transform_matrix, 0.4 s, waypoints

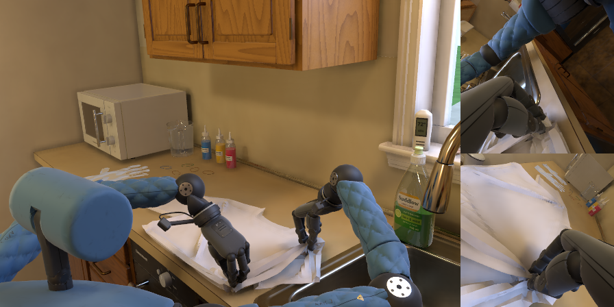R 569 -420 945, 0 0 -100, 72 69 0, 0, tips 16 36 125, 24 51 125, 6 53 125, -14 42 57. L 398 -253 946, 10 -14 -98, 63 77 -5, 0, tips 15 -41 125, 24 -52 125, 6 -52 126, -14 -43 56. Camera -446 -391 1499, 94 14 -29, 14 -99 -5
right matrix: -0.694 0.720 -0.003 0.569 0.720 0.694 0.001 -0.420 0.003 -0.001 -1.000 0.945; gripper: 0.000; thumb: 0.016 0.036 0.125; index: 0.024 0.051 0.125; middle: 0.006 0.053 0.125; ring: -0.014 0.042 0.057
left matrix: -0.769 0.630 0.103 0.398 0.616 0.775 -0.142 -0.253 -0.169 -0.046 -0.985 0.946; gripper: 0.000; thumb: 0.015 -0.041 0.125; index: 0.024 -0.052 0.125; middle: 0.006 -0.052 0.126; ring: -0.014 -0.043 0.056

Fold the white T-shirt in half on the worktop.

right matrix: -0.694 0.720 -0.001 0.582 0.720 0.694 0.001 -0.408 0.001 0.000 -1.000 0.990; thumb: 0.022 0.075 0.106; index: 0.022 0.032 0.117; middle: 0.006 0.036 0.116; ring: -0.013 0.041 0.058
left matrix: -0.769 0.630 0.103 0.412 0.616 0.775 -0.143 -0.241 -0.170 -0.046 -0.984 0.991; gripper: 0.001; thumb: 0.022 -0.079 0.105; index: 0.022 -0.031 0.115; middle: 0.006 -0.032 0.114; ring: -0.013 -0.043 0.056
